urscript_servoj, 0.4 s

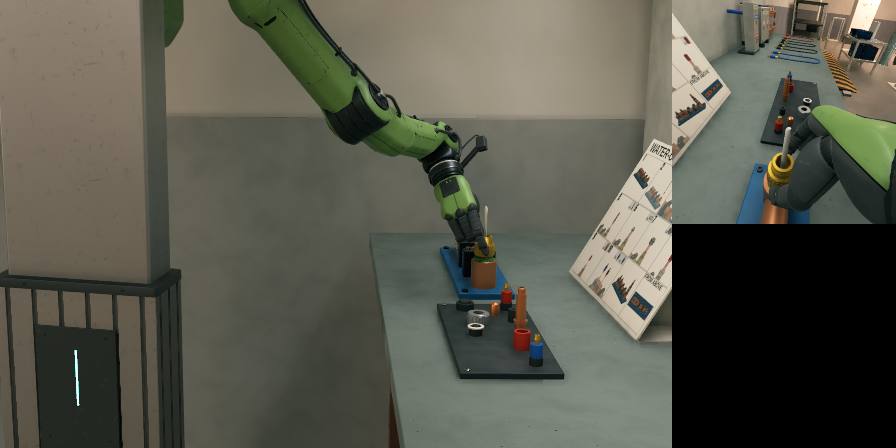R joints 13 35 58 -105 167, 314 -573 89, 2 -45 -89, -100 -6 0, 21, tips 13 21 124, 16 70 125, 7 44 65, -10 42 58. Torso joints 914. Base. Camera -1668 -724 560, 95 20 -22, 21 -98 1
servoj([0.2277, 0.6133, 1.0181, -1.8338, 2.9127])
rq_move(198)
set_thumb([0.013, 0.021, 0.124])
set_index([0.016, 0.070, 0.125])
set_middle([0.007, 0.044, 0.065])
set_ring([-0.010, 0.042, 0.058])
set_torso([0.914])
set_base([0.000, 0.000, 0.0000])

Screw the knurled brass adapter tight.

servoj([0.2261, 0.6149, 1.0199, -1.8336, 2.9126])
rq_move(188)
set_thumb([0.014, 0.019, 0.124])
set_index([0.016, 0.075, 0.125])
set_middle([0.007, 0.044, 0.071])
set_ring([-0.010, 0.041, 0.063])
set_base([0.000, 0.000, 0.0006])
